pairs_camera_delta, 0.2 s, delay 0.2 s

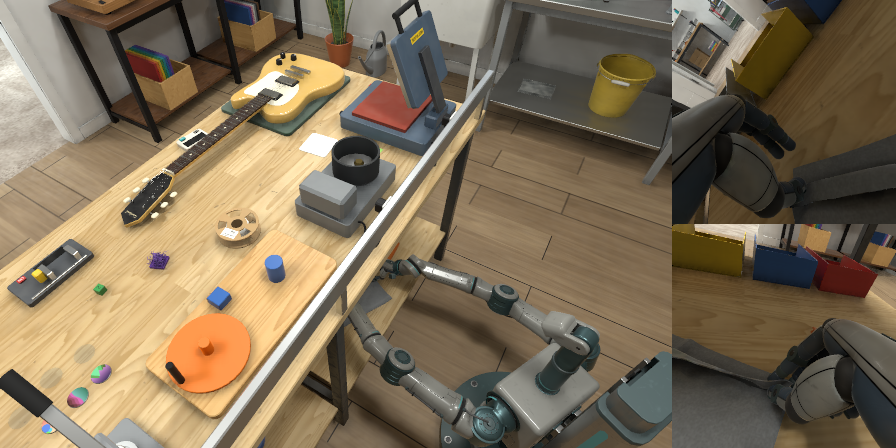R 158 227 1836, -39 70 59, -53 -70 48, 0, tips 17 43 122, 24 53 121, 6 47 122, -8 29 64, -17 31 56. L -77 310 1758, -16 67 72, 75 56 -36, 29, tips 15 -26 122, 24 -69 123, 7 -70 123, -8 -31 78, -18 -32 70. Camera 1782, -4 -66 -75

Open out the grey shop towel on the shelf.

R: position x=+0 y=+0 z=+0 grip=+1 thumb thumb_x=+4 thumb_y=+38 thumb_z=-26 index index_x=-6 index_y=-19 index_z=-10 middle middle_x=-2 middle_y=-19 middle_z=-13 ring ring_x=+0 ring_y=+0 ring_z=-1 little little_x=+1 little_y=+0 little_z=+1 | L: position x=-3 y=-17 z=-13 rotation rx=+0.0 ry=-0.1 rz=+0.1 grip=+1 thumb thumb_x=+0 thumb_y=+0 thumb_z=+0 index index_x=+0 index_y=-1 index_z=+0 middle middle_x=+0 middle_y=+0 middle_z=+0 little little_x=+0 little_y=+0 little_z=+0
